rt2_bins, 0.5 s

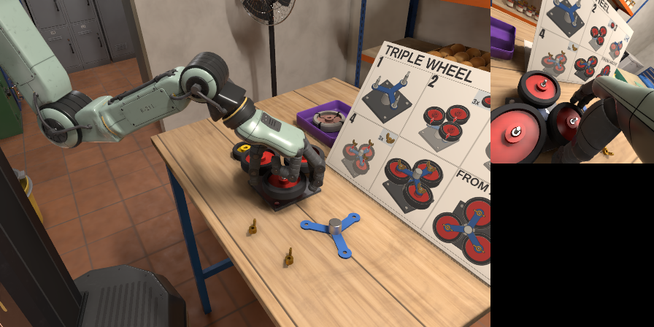R 611 -221 908, 2 0 -100, 94 -35 2, 100, tips 19 -4 149, 31 115 150, 8 115 150, -13 50 72. Camera 476 -818 1377, 8 82 -57, 98 -16 -9

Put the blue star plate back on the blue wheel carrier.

0 127 129 139 128 128 128 32 128 128 128 128 128 128 128 128 128 128 127 133
